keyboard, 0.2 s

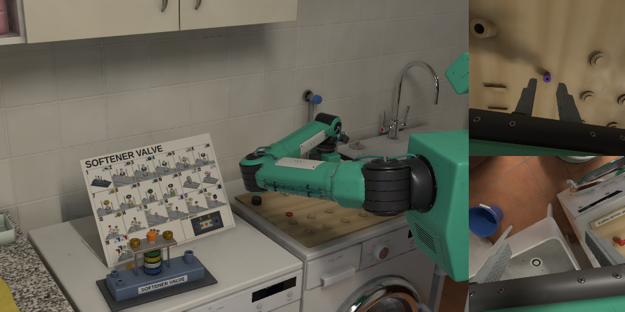R 821 653 1759, 0 100 0, -97 0 -26, 110. L 309 804 1807, 0 100 1, 47 0 -88, 30. Base. Camera 869, 1 37 93, 100 -2 0

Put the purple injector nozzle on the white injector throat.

L> f10
